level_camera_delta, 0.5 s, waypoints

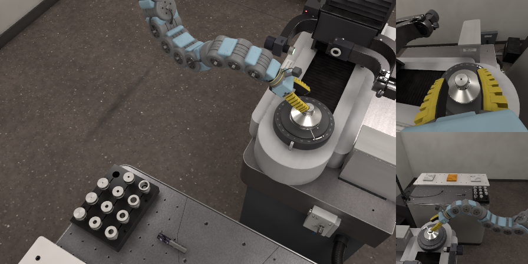R 358 1011 807, 78 59 -21, -22 -5 -97, 62. Base. Camera 1167, -1 83 56, 100 1 0

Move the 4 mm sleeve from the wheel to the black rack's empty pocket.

R527548499505504496499 B500500500
